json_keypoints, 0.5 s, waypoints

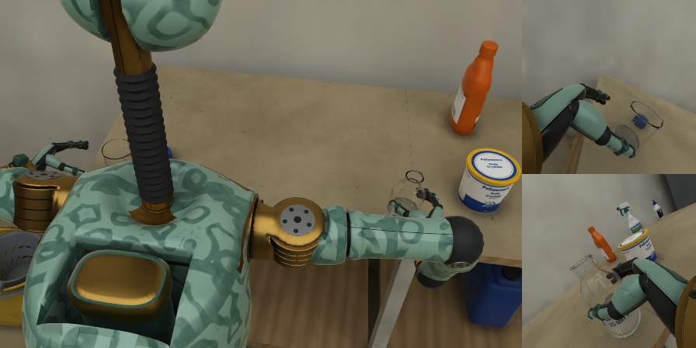R 392 -406 102, 79 59 -17, 60 -80 -1, 61, tips 13 4 105, 18 77 105, 3 78 106. L 419 326 80, 33 -89 -32, -94 -35 1, 81, tips 13 10 103, 20 -88 105, 6 -89 106. Camera -389 -198 892, 71 10 -70, 15 -99 2
{"right": {"points": [297.4, -477.0, 122.8, 367.6, -373.6, 102.3, 416.0, -438.1, 101.7], "thumb": [13.4, 3.9, 104.6], "index": [17.6, 76.9, 105.3], "middle": [2.5, 77.5, 105.8]}, "left": {"points": [379.1, 432.7, 118.4, 371.6, 308.6, 80.2, 465.8, 343.9, 79.4], "thumb": [12.7, 10.3, 103.0], "index": [20.1, -87.6, 104.8], "middle": [5.7, -89.1, 105.7]}}

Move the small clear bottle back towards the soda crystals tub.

{"right": {"points": [294.4, -490.7, 95.7, 372.0, -395.6, 74.9, 410.0, -449.6, 74.6], "thumb": [19.2, 56.1, 86.4], "index": [17.6, 42.9, 99.3], "middle": [3.3, 57.6, 103.2]}, "left": {"points": [380.1, 433.2, 117.6, 372.7, 308.9, 79.6, 466.8, 344.3, 78.8], "thumb": [12.6, 10.4, 102.9], "index": [20.2, -89.0, 104.5], "middle": [5.7, -89.3, 105.6]}}
